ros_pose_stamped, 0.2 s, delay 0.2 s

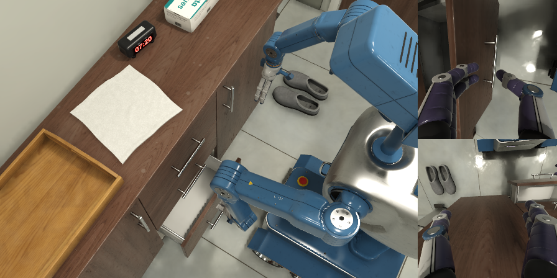R 504 -209 653, 0 -1 -100, 1 100 -1, 126, tips 0 -75 146, 12 74 147, -12 74 147. L 436 203 297, 43 -20 -88, -90 0 -43, 30, tips 0 24 145, 12 -23 147, -12 -23 147. Camera 213 629 1955, 25 -36 -90, -85 -53 -2
right_pose: {position: {x: 0.5040, y: -0.2087, z: 0.6528}, orientation: {x: -0.004, y: -1.000, z: 0.003, w: 0.000}}
right_gripper: {position: 0.1261}
right_thumb: {thumb_x: 0.0000, thumb_y: -0.0749, thumb_z: 0.1456}
right_index: {index_x: 0.0115, index_y: 0.0737, index_z: 0.1467}
right_middle: {middle_x: -0.0115, middle_y: 0.0737, middle_z: 0.1467}
left_pose: {position: {x: 0.4363, y: 0.2026, z: 0.2966}, orientation: {x: -0.672, y: 0.701, z: -0.224, w: 0.089}}
left_gripper: {position: 0.0301}
left_thumb: {thumb_x: 0.0000, thumb_y: 0.0242, thumb_z: 0.1453}
left_index: {index_x: 0.0115, index_y: -0.0232, index_z: 0.1467}
left_middle: {middle_x: -0.0115, middle_y: -0.0229, middle_z: 0.1465}

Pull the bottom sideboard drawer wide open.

right_pose: {position: {x: 0.5040, y: -0.2087, z: 0.6530}, orientation: {x: -0.004, y: -1.000, z: 0.003, w: 0.000}}
right_index: {index_x: 0.0115, index_y: 0.0736, index_z: 0.1468}
right_middle: {middle_x: -0.0115, middle_y: 0.0736, middle_z: 0.1468}
left_pose: {position: {x: 0.4671, y: 0.1990, z: 0.3481}, orientation: {x: -0.675, y: 0.705, z: -0.205, w: 0.067}}
left_gripper: {position: 0.0304}
left_thumb: {thumb_x: 0.0000, thumb_y: 0.0236, thumb_z: 0.1449}
left_index: {index_x: 0.0115, index_y: -0.0237, index_z: 0.1464}
left_middle: {middle_x: -0.0115, middle_y: -0.0227, middle_z: 0.1466}
